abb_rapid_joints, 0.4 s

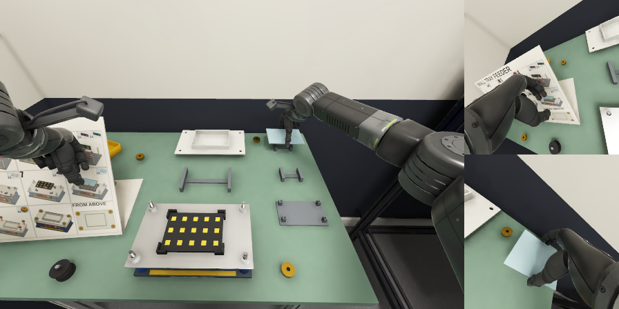R joints 97 23 -94 53 71 -55 36, 734 -190 62, 1 0 -100, 100 0 1, 85, tips 15 -4 125, 24 96 125, 6 97 125, -10 41 57, -21 40 52. L joints 146 70 -118 131 76 -94 85, 409 325 195, -2 4 -100, -87 -50 -1, 28, tips 15 -25 124, 24 -68 125, 7 -68 125, -10 -40 66, -21 -39 60. Torso joints 216. Base. Head 1 35. Camera 141 2 490, 75 1 -67, 1 -100 0
T_ROB_R: MoveAbsJ [97.0,23.5,-93.8,52.6,71.3,-55.1,36.2], vmax, fine, tool0;
T_ROB_R: g_MoveTo 85.2;
T_ROB_R: Set_thumb [15.0,-3.6,124.9];
T_ROB_R: Set_index [23.7,96.5,125.4];
T_ROB_R: Set_middle [6.2,96.8,125.3];
T_ROB_R: Set_ring [-9.8,41.4,57.1];
T_ROB_R: Set_little [-21.4,40.1,52.3];
T_ROB_L: MoveAbsJ [145.6,69.6,-118.0,130.9,76.4,-93.5,84.8], vmax, fine, tool0;
T_ROB_L: g_MoveTo 28.2;
T_ROB_L: Set_thumb [14.9,-24.9,124.1];
T_ROB_L: Set_index [24.2,-68.1,124.9];
T_ROB_L: Set_middle [6.6,-68.2,125.5];
T_ROB_L: Set_ring [-9.8,-39.9,65.8];
T_ROB_L: Set_little [-21.4,-38.7,59.5];
Set_torso [216.5];
Set_base [0.0,0.0,0.0];
Set_head [0.7,34.9];

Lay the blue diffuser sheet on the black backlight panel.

T_ROB_R: MoveAbsJ [104.5,27.2,-94.1,66.9,71.0,-63.9,45.0], vmax, fine, tool0;
T_ROB_R: g_MoveTo 70.6;
T_ROB_R: Set_thumb [15.3,13.5,126.7];
T_ROB_R: Set_index [22.9,88.1,126.8];
T_ROB_R: Set_middle [6.1,88.3,125.3];
T_ROB_R: Set_ring [-9.9,42.0,56.4];
T_ROB_R: Set_little [-21.2,40.6,51.8];
T_ROB_L: g_MoveTo 28.1;
T_ROB_L: Set_thumb [15.1,-24.9,124.1];
T_ROB_L: Set_index [24.2,-68.1,124.8];
T_ROB_L: Set_middle [6.6,-68.1,125.5];
T_ROB_L: Set_ring [-9.8,-39.8,65.7];
T_ROB_L: Set_little [-21.2,-38.7,59.6];
Set_base [0.1,-0.1,0.0];
